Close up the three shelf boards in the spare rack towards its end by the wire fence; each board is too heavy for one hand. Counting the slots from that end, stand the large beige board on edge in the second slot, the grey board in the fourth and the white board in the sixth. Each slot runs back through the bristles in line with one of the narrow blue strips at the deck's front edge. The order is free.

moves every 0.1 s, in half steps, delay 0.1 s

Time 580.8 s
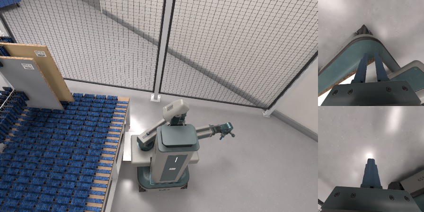C552 R701957506503600501437503422000e676895498 L597954516503594467586481453020e575895521

hold
hold
hold
hold
L499498494
L499498487
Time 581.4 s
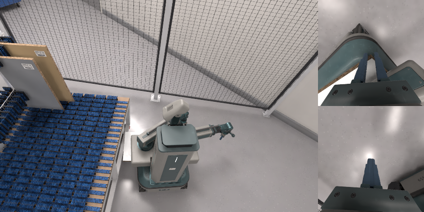C552 R701957506503600501437503422000e676895498 L598954514503594466586480454020e577895520

L499498485
L501498488
L500496484
L498496481
L499496477
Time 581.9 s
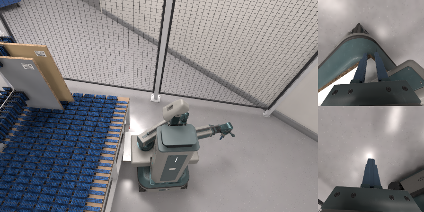C552 R701957506503600501437503422000e676895498 L598954513503595468586481453022e577895518

L498494475
L498494475
hold
hold
L502492474492500498500
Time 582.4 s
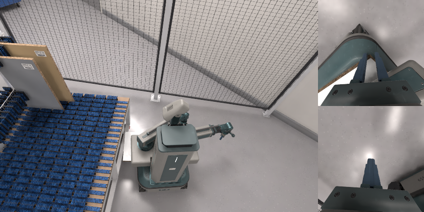C552 R701957506503600501437503422000e676895498 L598954513503595470586482452023e577895517

L506492473492502498500
L508492473492502498506
L510492474491502496500
L513490472
L513490472491500496500
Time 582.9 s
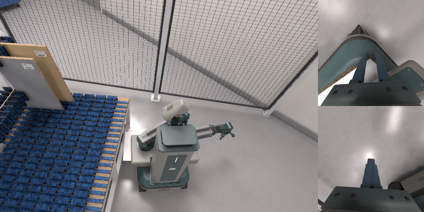C552 R701957506503600501437503422000e676895498 L600954512502595470584482450025e578895517

L513492472491502496500
L513490470
hold
hold
hold
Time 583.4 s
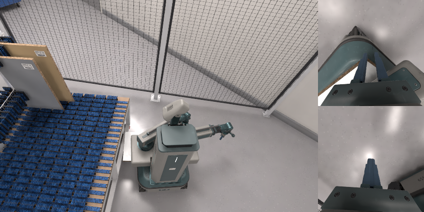C552 R701957506503600501437503422000e676895498 L603954511503595469583480448022e580895516

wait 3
L494492490
L494492501
L491494510
L491496521497498503504
L485496527498486508500
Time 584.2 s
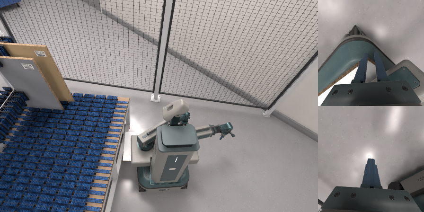C552 R701957506503600501437503422000e676895498 L601954513504594466584479450020e579895520

L479496530497474514500
L473496529496468516500
L472496531496466516500
L473494529496466516500
L475494527496466516506
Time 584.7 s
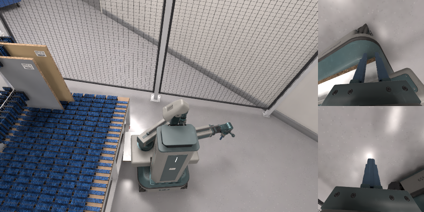C552 R701957506503600501437503422000e676895498 L595953521501593464596489475024e576895527

L484496515496464516500
L493498503499464514500
L499498496501464515500
L499498496501464515500
L499498496499464514500
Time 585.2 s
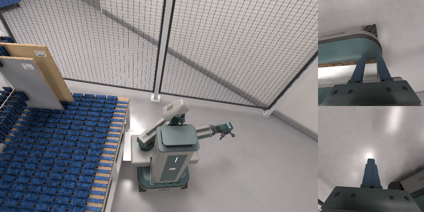C552 R701957506503600501437503422000e676895498 L593953523500593463600503508030e575895529

L499496496499464514500
L499496496498464516500
L499498496498464516500
L499498494501464515500
L499498494499462514500
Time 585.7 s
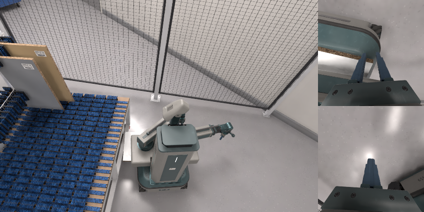C552 R701957506503600501437503422000e676895498 L593953521500592462590516540030e575895529

L499496496499462514500
L499498496499464514500
L497498495499464514500
L499498496499464514500
L499498494499466514500
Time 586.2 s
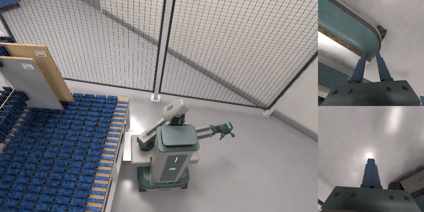C552 R701957506503600501437503422000e676895498 L593952520501592461569528567030e574895528

L502498492501470513500
L502498490501470513500
L504498491501470513500
L504498493499470512500
L502498492500472510500
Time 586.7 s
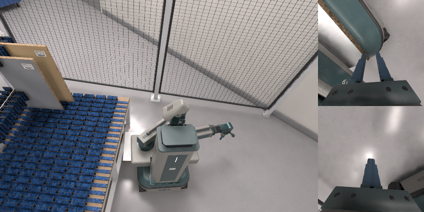C552 R701957506503600501437503422000e676895498 L594953518500592461545534583030e575895526

L502498492500472510500
L504498491501470513500
L504498491501470513500
L502498490501472513500
L504498484502474511500
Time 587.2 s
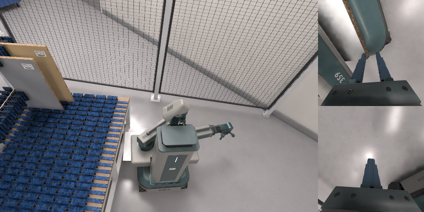C552 R701957506503600501437503422000e676895498 L594953516500592462518538591030e576895524

L505500479502478509500
L506500475503480507500
L506500475503482507500
L504498484501488504500
L501498494
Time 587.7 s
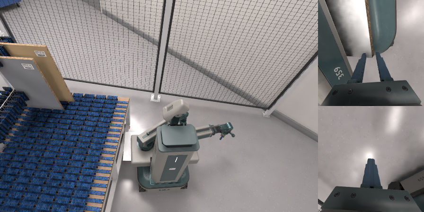C552 R701957506503600501437503422000e676895498 L596953510500593464499536593030e576895518

hold
hold
L499498496500498500500
L496498491
L496498491
L498498491
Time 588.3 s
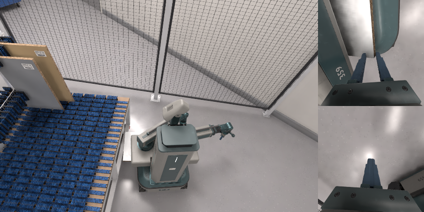C552 R701957506503600501437503422000e676895498 L595953509500593464498536593030e576895517

L498496491498500500500
L499496487
L499494485496500499500
L498494483
L499494479494500499507
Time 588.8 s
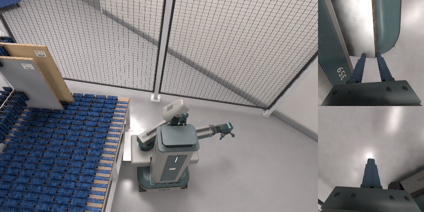C552 R701957506503600501437503422000e676895498 L595953508501593464498536593033e575895516

L499492477
hold
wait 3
L499490479490502500500
L499488479488502499500
L499486477486502499500
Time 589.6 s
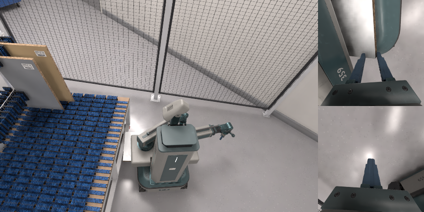C552 R701958506503600501437503422000e676895498 L595953508500593464498536593035e575895516

L501486478486502499500
L505486479
L507488477490504500500
L510488476490506498500
L508490475490506498500
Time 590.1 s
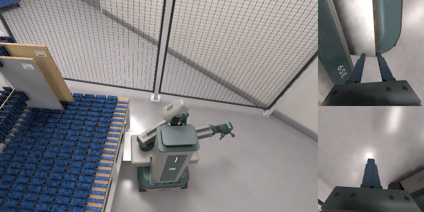C552 R701957506503600501437503422000e676895498 L597953508500592462499538592036e577895517

L506490473490506500500
L506488473490506500500
L508488473
L507488471488504499500
L504490472490504500490
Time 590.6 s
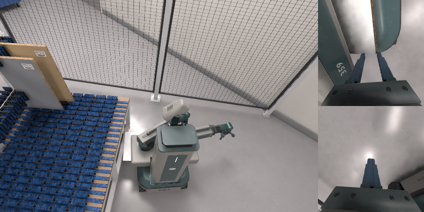C552 R701957506503600501437503422000e676895498 L599953508499592462502538592036e580895517

hold
hold
hold
hold
L496496499498500500503
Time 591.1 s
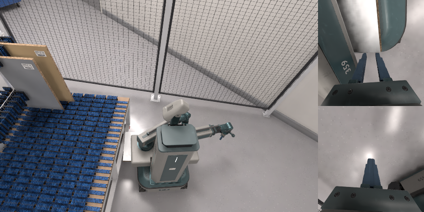C552 R701957506503600501437503422000e676895498 L600952505498591458504542591027e580895517

hold
hold
L501498504
L504498511
L504500526502494500500
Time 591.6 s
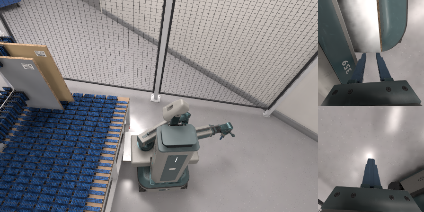C552 R701957506503600501437503422000e676895498 L600951505499591458504542590030e581895518

L500502537504488501500
L489504528506490501500
L478504513508496500500
L475504502508500500500
L476502497
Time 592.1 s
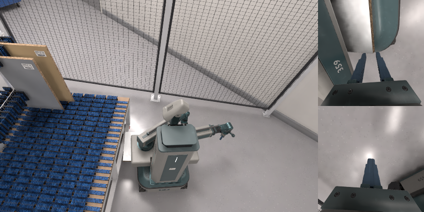C552 R701957506503600501437503422000e676895498 L597953511501592462498538592030e577895519

L485502492504500501500
L492500490
L499498487500500500500
L499496485496500499500
L499494485
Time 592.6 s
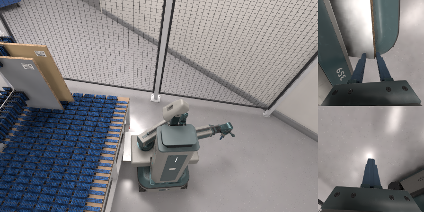C552 R701957506503600501437503422000e676895498 L595953509500593464498536593031e575895517

L500494484494502501500
L499492479492502500500
L500490475
L500490471490500498500
L499488467488500499500
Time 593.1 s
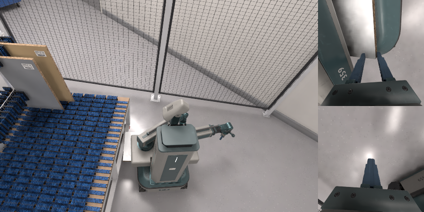C552 R701957506503600501437503422000e676895498 L595953508500593463498537593035e575895516

L501488467
L503488468
L507488469
L507486469486502497500
L507486469
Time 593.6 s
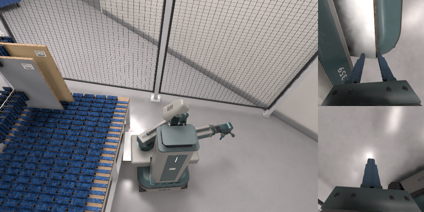C552 R701957506503600501437503422000e676895498 L595953508499593463497537593037e576895516

hold
hold
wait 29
L505486470
hold
L507486469
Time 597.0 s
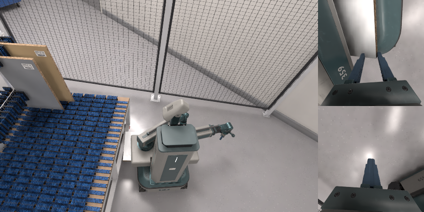C552 R701957506503600501437503422000e676895498 L596953508499593463497537593038e577895516

hold
L507486469
hold
hold
hold
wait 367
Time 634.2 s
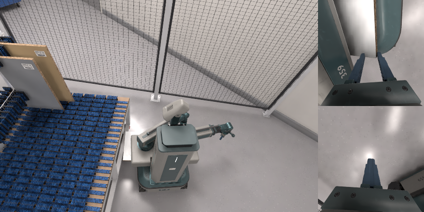C552 R701957506503600501437503422000e676895498 L596953508499593463497537593037e577895516

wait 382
L500490482491502496500
L496492491493504496500
L494492501495510497500
L491494510495516497500
L489494512495524497500
L490496510497530495500
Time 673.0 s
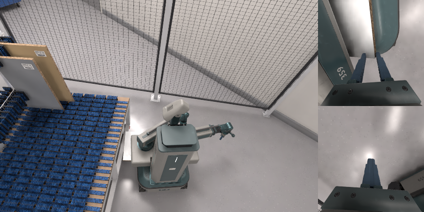C552 R701957506503600501437503422000e676895498 L595953510498593462506538592030e577895519

L492496506497532495500
L493496504497532495500
L493498504499532496500
L493498503499532494500
L493498503497530493500
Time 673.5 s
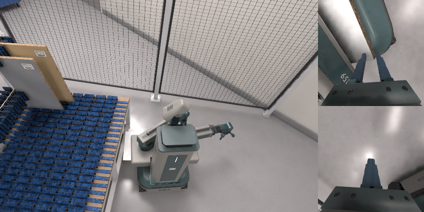C552 R701957506503600501437503422000e676895498 L593952511491592462533539586030e579895520

L495498503497530493500
L497498503499530496500
L497498503499530496500
L497498503497530495500
L498498500497526495500
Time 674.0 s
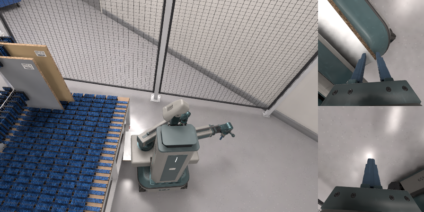C552 R701957506503600501437503422000e676895498 L592952512486592464557538573030e582895520

L499498494499516498500
L499498487
L499498485
L500498484
L501496478
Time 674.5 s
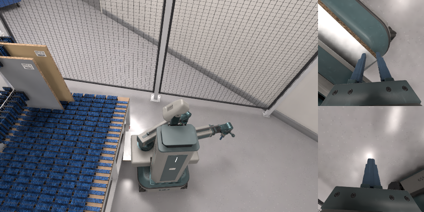C552 R701957506503600501437503422000e676895498 L592952511483592465565537567031e582895518

L500494473
L501492469492502500500
L501490467490502500506
L502490466
L504490466
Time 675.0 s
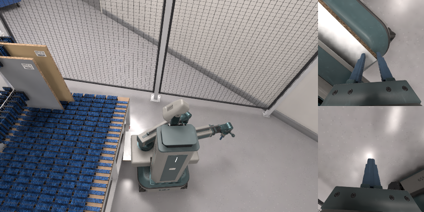C552 R701957506503600501437503422000e676895498 L592953510483593468563536569034e583895517

L508490467488506497500
L510488467486508497500
L512488466
L512488466484508496500
L512488464
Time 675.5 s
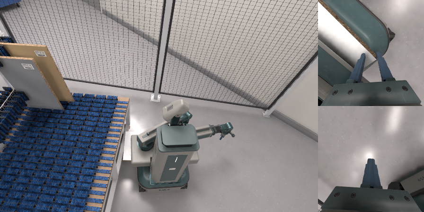C552 R701957506503600501437503422000e676895498 L594953510482593469563535569035e585895516

L512488464484508496500
L508488465486508497500
hold
hold
L504488466484508496500
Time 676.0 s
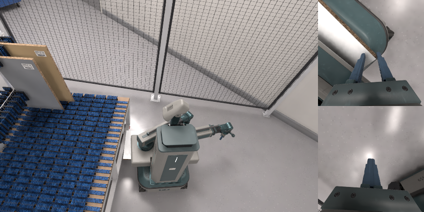C552 R701957506503600501437503422000e676895498 L595953510481593469565535567035e586895516

L508488467484510496500
L512488466484512496500
L512490466
L512490466486510497500
L510490465486512497500
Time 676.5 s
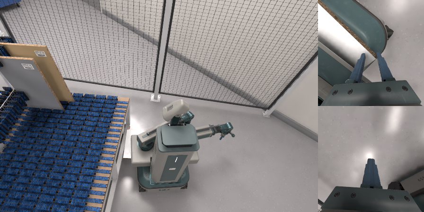C552 R701957506503600501437503422000e676895498 L597953510480593470568535565034e589895516

L512488464484512496500
L511488463484512496500
L511488463484512496500
L508488465484510496500
L511488463484510496500
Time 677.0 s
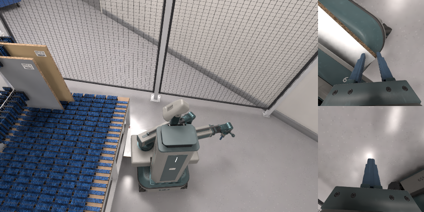C552 R701957506503600501437503422000e676895498 L600953510479593471572535560035e592895516

L509488463486512497500
L504488464
hold
hold
L498490473486504497500
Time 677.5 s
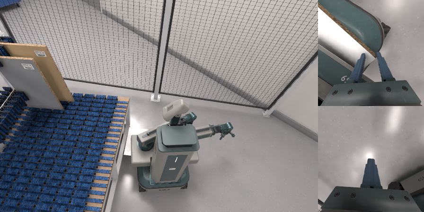C552 R701957506503600501437503422000e676895498 L601953510478593471574535558035e593895515

L495490478486502497500
L493492486487506495500
L490492491489510493500
L487494493491510494500
L485494492495510497500
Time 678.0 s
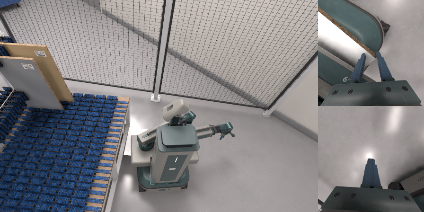C552 R701957506503600501437503422000e676895498 L601953510482593468577534554032e591895517

L486494489494508499500
L488494483494504501500
L489492477493502503500
L490490473491502504500
L493488470
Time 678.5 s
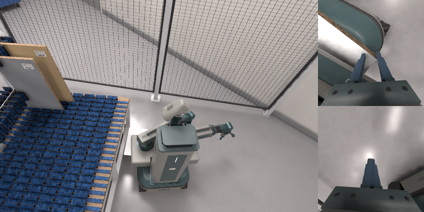C552 R701957506503600501437503422000e676895498 L600953510481593468578534553034e590895517

L496488466489504504500
L500486465487506503500
L504486464
L508486465485508501500
L509488463486510499500
